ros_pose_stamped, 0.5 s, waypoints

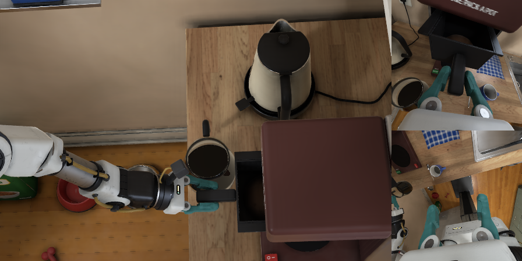R 465 7 455, 0 0 -100, 0 -100 0, 72. L 449 380 249, 89 0 -46, 0 -100 0, 23. Camera 504 64 1439, -6 36 -93, 100 -2 -8
right_pose: {position: {x: 0.4647, y: 0.0074, z: 0.4546}, orientation: {x: 1.000, y: 0.000, z: -0.001, w: 0.000}}
right_gripper: {position: 0.0720}
left_pose: {position: {x: 0.4488, y: 0.3800, z: 0.2486}, orientation: {x: 0.855, y: 0.001, z: 0.519, w: 0.001}}
left_gripper: {position: 0.0233}

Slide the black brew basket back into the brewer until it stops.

right_pose: {position: {x: 0.4647, y: 0.0079, z: 0.4545}, orientation: {x: 1.000, y: 0.000, z: -0.001, w: 0.000}}
left_pose: {position: {x: 0.4824, y: 0.3810, z: 0.2493}, orientation: {x: 0.853, y: 0.001, z: 0.521, w: 0.000}}
left_gripper: {position: 0.0154}
